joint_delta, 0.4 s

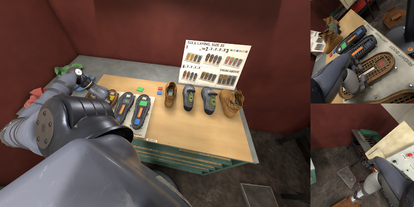R joints 69 91 -45 127 73 -91 58, 422 -421 364, 0 0 -100, 91 -42 0, 96, tips 15 -12 123, 21 106 124, 4 106 125, -13 107 122, -28 104 102. L joints -49 43 57 93 93 -91 -93, 181 578 65, -5 8 -100, -54 84 10, 7, tips 17 -31 106, 18 -62 108, 6 -43 74, -10 -40 66, -21 -39 60. Torso joints 800. Base. Head 45 53. Camera 102 52 643, 42 42 -80, 70 -71 0

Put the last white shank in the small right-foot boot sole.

Rt500500500 L506498488492494507492499t500499500i500500500m500500500r500500500l500500500 B500500500
